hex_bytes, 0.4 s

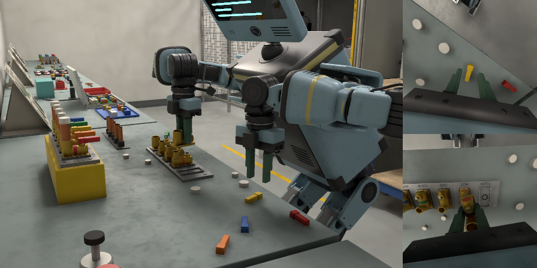R -54 308 1151, 0 100 0, 58 0 -82, 23. L 134 347 939, -1 100 0, 71 0 -70, 37. Base. Camera 408, 0 25 97, 100 1 0

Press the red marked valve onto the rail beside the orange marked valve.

7A9A1A99C80A81AA31FFB800800800800800800AAB800800800
